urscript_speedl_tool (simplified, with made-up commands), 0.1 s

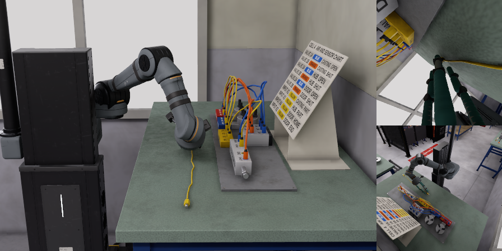R 6 550 1603, 2 45 89, -1 89 -45, 44. Base. Camera 1444, 0 29 96, 100 1 0

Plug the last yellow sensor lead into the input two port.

speedl(in_tool([0.016, 0.018, 0.047, 0.00, 0.00, 0.00]), a=5)
rq_move(200)
set_base([0.000, 0.000, 0.00])
